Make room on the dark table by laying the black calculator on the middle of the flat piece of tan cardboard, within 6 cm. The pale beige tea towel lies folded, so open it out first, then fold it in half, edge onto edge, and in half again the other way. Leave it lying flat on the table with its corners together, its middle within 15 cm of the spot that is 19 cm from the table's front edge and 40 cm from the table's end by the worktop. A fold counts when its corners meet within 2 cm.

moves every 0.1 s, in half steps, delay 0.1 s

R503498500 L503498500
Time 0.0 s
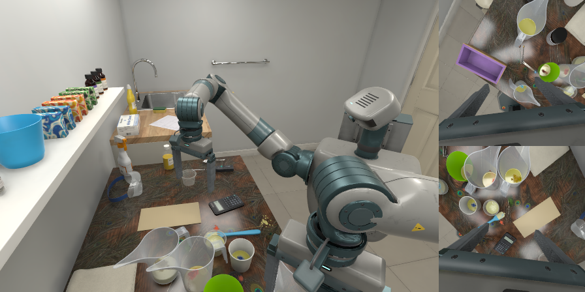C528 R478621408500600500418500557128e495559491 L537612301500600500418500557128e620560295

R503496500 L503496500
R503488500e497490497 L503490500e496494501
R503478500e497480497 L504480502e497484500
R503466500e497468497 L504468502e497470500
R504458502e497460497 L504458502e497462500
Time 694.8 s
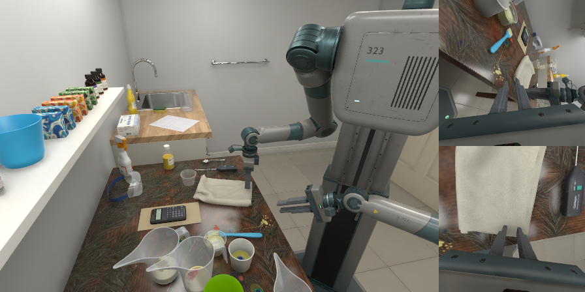C528 R535675474501600500517500599034e618599488 L559659419424550542461414532020e677618340

R495492522488484502500
R495498525488482502503
R495504522490484501500
R497506518493488501500
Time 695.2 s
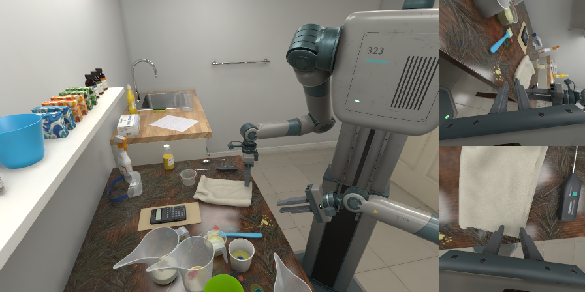C528 R534673478500600495508505600044e617596494 L559659419424550542461414532020e677618340

R499510511
R500514506
R500516503
R500516500
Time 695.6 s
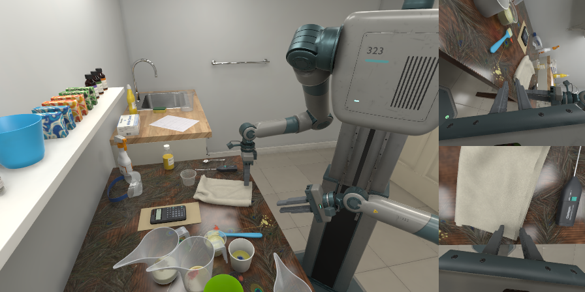C528 R534675480501600491503509600044e616594497 L559659419424550542461414532020e677618340

R500512500
hold
hold
hold
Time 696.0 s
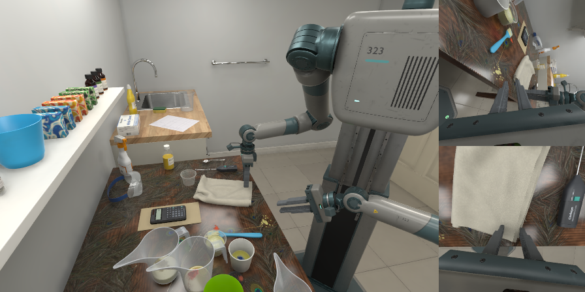C528 R533677481500600492503508600044e616594497 L559659419424550542461414532020e677618340

R502502499500498500497
R501502502
R501502502500500500495
R501502504
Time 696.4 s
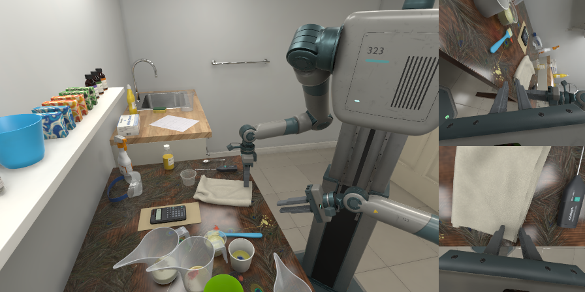C528 R533677481500600492502508600036e616594497 L559659419424550542461414532020e677618340

R501502504500500500496
R501502507
hold
hold
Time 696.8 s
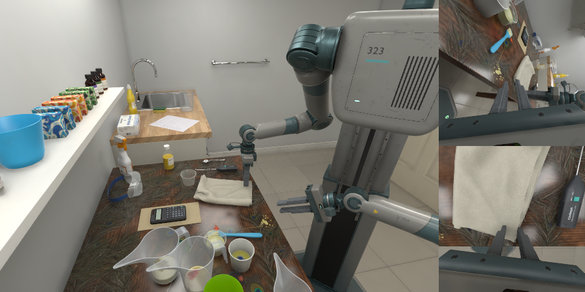C528 R533677481500600491502509600032e616594497 L559659419424550542461414532020e677618340

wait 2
R501494502
R501488502
R502482499
R502478493503498500510
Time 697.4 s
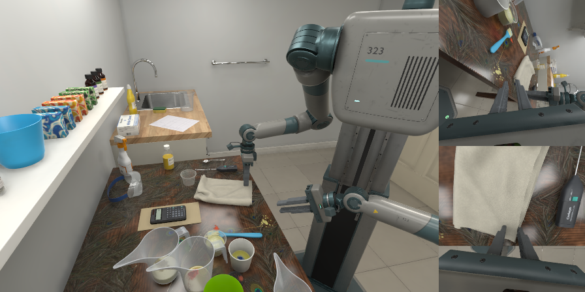C528 R534676482500600491502509600032e616594498 L559659419424550542461414532020e677618340

R503476485506494500500
R502476477508488501517
R504476471511486501500
R504478471513484500500
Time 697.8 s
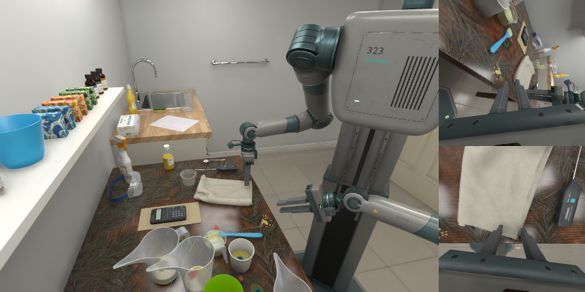C528 R534672480500600494499506600050e616593498 L559659419424550542461414532020e677618340

R502484477
R501492489
hold
R502500499500500500500
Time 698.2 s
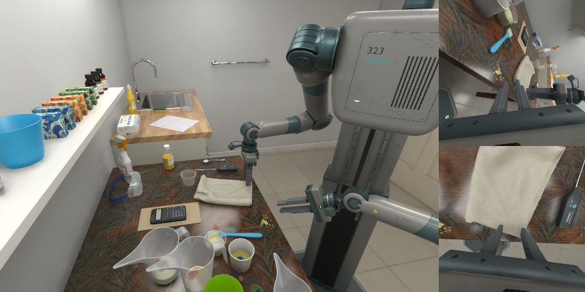C528 R534670476500600500492500600050e615594497 L559659419424550542461414532020e677618340

hold
hold
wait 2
R507500486503494500514
R513500476504490502528
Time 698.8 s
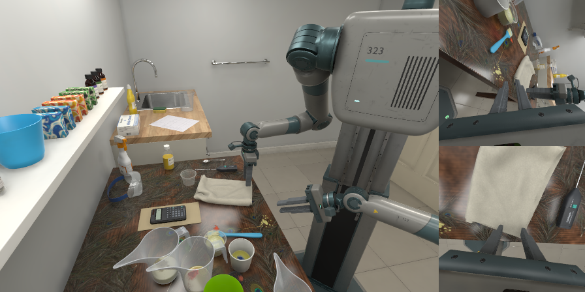C528 R534670475500600500492500600053e615594497 L559659419424550542461414532020e677618340

R517500465506486500500
R517500467506486500506
R514504470503488500500
R512508480503492500500
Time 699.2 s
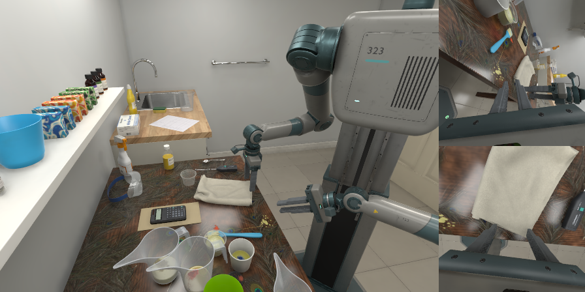C528 R536670471500600503485497599084e616595496 L559659419424550542461414532020e677618340

R507514486
R505516493
R502520496
R502520499
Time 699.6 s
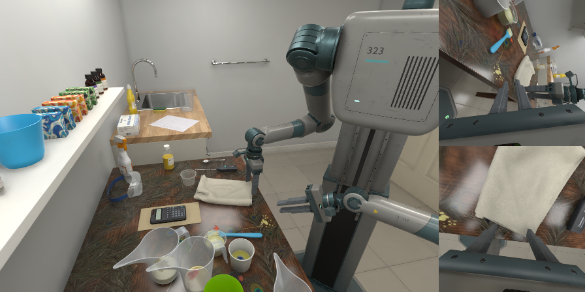C528 R538672468500600504482496598084e617596494 L559659419424550542461414532020e677618340

R500522500
R501520502
hold
R502506499
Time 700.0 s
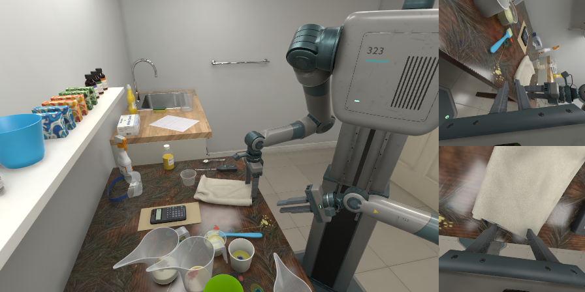C528 R538676468500600504482496598084e617596493 L559659419424550542461414532020e677618340

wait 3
R500502500
R500504500
hold
R501502502497500500504
